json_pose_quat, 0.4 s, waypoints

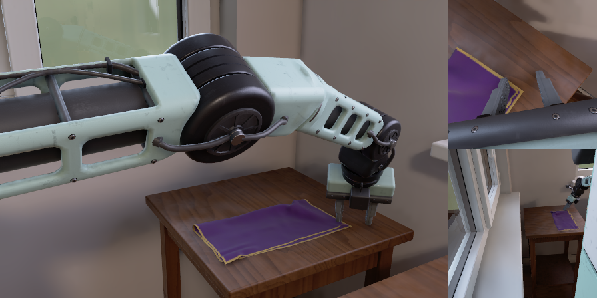R 986 45 17, 30 34 -89, 75 -66 0, 44. Camera 410 -506 398, 44 84 -31, 88 -47 0
{"arm": {"position": [0.986, 0.045, 0.017], "rotation": [0.096, -0.886, -0.401, -0.214], "gripper": 0.044}}

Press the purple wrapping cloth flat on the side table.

{"arm": {"position": [0.976, 0.046, 0.054], "rotation": [0.092, -0.887, -0.402, -0.210], "gripper": 0.080}}
